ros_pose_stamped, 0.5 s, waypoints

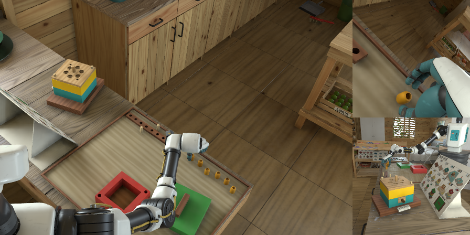R 543 -557 48, 0 1 -100, 85 -53 -1, 38, tips 15 20 124, 24 73 125, 7 73 125, -10 40 66, -22 39 59. Base. Camera -401 -261 1288, 68 -15 -72, -11 -99 10
pose: {position: {x: 0.5434, y: -0.5570, z: 0.0485}, orientation: {x: -0.874, y: -0.485, z: 0.000, w: 0.003}}
gripper: {position: 0.0379}
thumb: {thumb_x: 0.0149, thumb_y: 0.0204, thumb_z: 0.1242}
index: {index_x: 0.0239, index_y: 0.0733, index_z: 0.1253}
middle: {middle_x: 0.0066, middle_y: 0.0733, middle_z: 0.1251}
ring: {ring_x: -0.0101, ring_y: 0.0400, ring_z: 0.0659}
little: {little_x: -0.0218, little_y: 0.0395, little_z: 0.0591}
base: {forward: 0.0000, left: 0.0000, turn_left: 0.000}

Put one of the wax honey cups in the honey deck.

pose: {position: {x: 0.5436, y: -0.5570, z: 0.0394}, orientation: {x: -0.874, y: -0.485, z: 0.002, w: 0.000}}
gripper: {position: 0.0318}
thumb: {thumb_x: 0.0149, thumb_y: 0.0254, thumb_z: 0.1242}
index: {index_x: 0.0239, index_y: 0.0683, index_z: 0.1253}
middle: {middle_x: 0.0066, middle_y: 0.0683, middle_z: 0.1251}
ring: {ring_x: -0.0102, ring_y: 0.0403, ring_z: 0.0653}
little: {little_x: -0.0216, little_y: 0.0395, little_z: 0.0591}
